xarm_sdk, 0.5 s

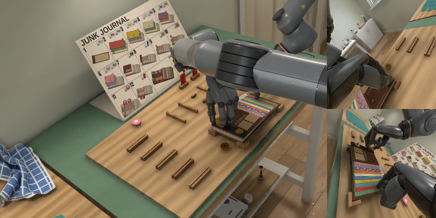R 462 -68 847, 13 9 -99, 78 61 16, 0, tips 23 42 81, 24 49 124, 6 43 75, -13 40 67. L 504 107 869, -1 0 -100, 81 -59 0, 9, tips 39 -35 122, 25 -64 125, 6 -56 122, -14 -43 56. Base. Camera 118 865 1581, 49 -63 -61, -84 -52 -14
right.set_servo_cartesian([462.1, -68.5, 846.9, 170.8, 0.3, 127.8])
right.set_gripper_position(0)
right.move_thumb(23.4, 42.3, 81.0)
right.move_index(23.6, 48.8, 124.3)
right.move_middle(5.6, 43.5, 75.1)
right.move_ring(-13.1, 39.9, 66.8)
left.set_servo_cartesian([504.5, 107.3, 869.2, -179.8, 0.3, 53.7])
left.set_gripper_position(79)
left.move_thumb(38.8, -34.7, 121.9)
left.move_index(25.1, -64.4, 125.1)
left.move_middle(5.6, -55.9, 122.4)
left.move_ring(-13.5, -42.6, 56.4)
base.move(0.0, 0.0, 0.0)

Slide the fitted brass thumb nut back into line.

right.set_servo_cartesian([462.3, -67.6, 845.8, 171.0, 0.3, 127.8])
right.move_thumb(23.7, 44.1, 80.3)
right.move_index(22.6, 39.4, 120.3)
right.move_middle(5.6, 43.5, 75.0)
right.move_ring(-12.7, 40.0, 67.6)
left.set_servo_cartesian([508.5, 112.6, 869.5, -180.1, 0.0, 41.0])
left.set_gripper_position(2)
left.move_thumb(17.3, -35.7, 123.0)
left.move_index(24.9, -60.1, 124.3)
left.move_middle(5.6, -59.6, 123.9)
left.move_ring(-13.5, -41.6, 58.4)
base.move(0.1, 0.0, 0.1)
